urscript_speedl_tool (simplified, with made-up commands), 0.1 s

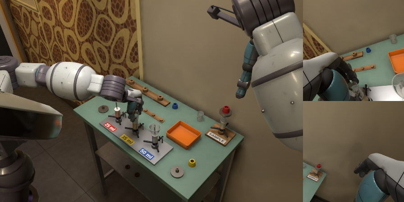R 260 389 550, 0 100 0, 75 0 66, 119, tips 21 -13 152, 30 130 154, 6 130 155. L -93 799 882, 1 100 0, -32 0 -95, 31, tips 22 -30 154, 34 -81 155, 9 -82 155. Base. Camera 934, -1 63 77, 100 2 0

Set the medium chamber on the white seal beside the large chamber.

right: speedl(in_tool([0.000, 0.000, 0.000, 0.00, 0.00, 0.00]), a=5)
right: rq_move(0)
right: set_thumb([0.000, 0.000, 0.000])
right: set_index([0.000, 0.000, 0.000])
right: set_middle([0.000, 0.000, 0.000])
left: speedl(in_tool([0.000, 0.000, 0.000, 0.00, 0.00, 0.00]), a=5)
left: rq_move(221)
left: set_thumb([-0.003, 0.038, 0.002])
left: set_index([0.003, -0.021, 0.007])
left: set_middle([0.001, -0.016, 0.003])
set_base([0.000, 0.000, 0.00])
